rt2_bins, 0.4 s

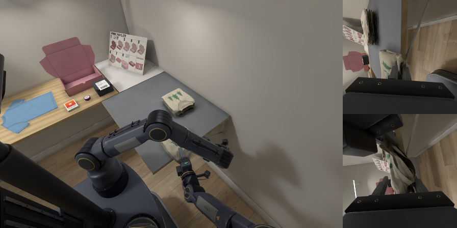R 404 30 814, 40 88 -25, -10 -23 -97, 65. L 509 28 816, 10 81 -58, -7 -57 -82, 8. Base. Camera 146 -313 1582, 38 58 -73, 79 -61 -7

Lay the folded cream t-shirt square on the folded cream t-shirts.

0 127 126 137 124 130 128 139 128 128 128 128 128 128 245 128 128 128
